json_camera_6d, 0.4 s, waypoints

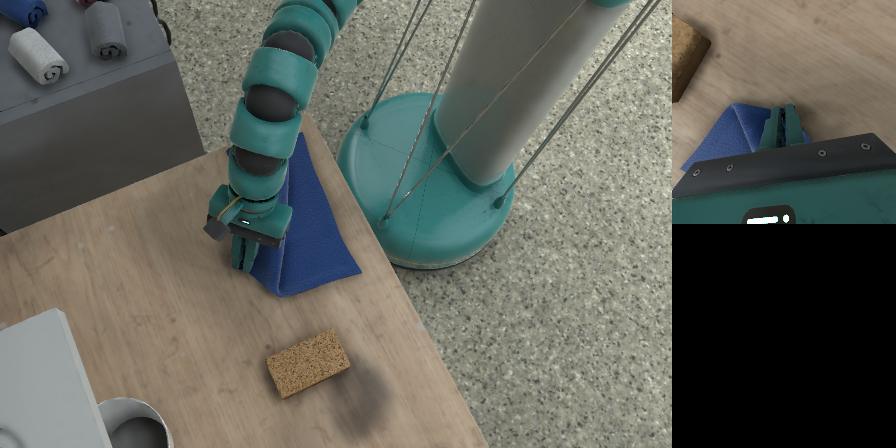R -143 58 950, -20 72 67, -95 -32 6, 7. Camera 938, 6 -34 -94
{"arm": {"position": [-0.143, 0.058, 0.950], "rotation": [-0.255, 0.617, -0.744, -0.945, -0.321, 0.058], "gripper": 0.007}}

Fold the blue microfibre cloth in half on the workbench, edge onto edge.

{"arm": {"position": [-0.120, 0.047, 0.917], "rotation": [-0.385, 0.531, -0.755, -0.871, -0.481, 0.105], "gripper": 0.007}}
